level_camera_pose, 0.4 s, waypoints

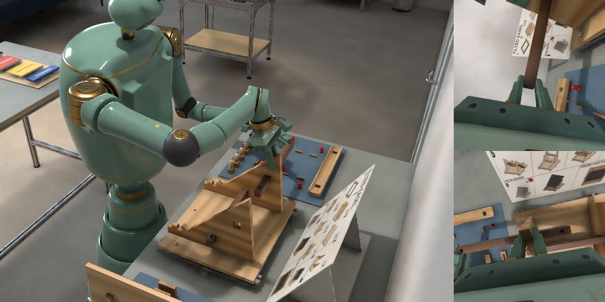R 160 827 1144, 31 94 -15, -43 0 -91, 15. L 224 881 1339, 57 -1 -82, 0 100 -1, 24. Base. Camera 1037, 1 56 83, 100 -2 0
R540707536531594485457500409015 L556720585557499418500600499024 B500500500

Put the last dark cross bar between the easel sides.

R540708536531594485457500409000 L555720582557499418500600500000
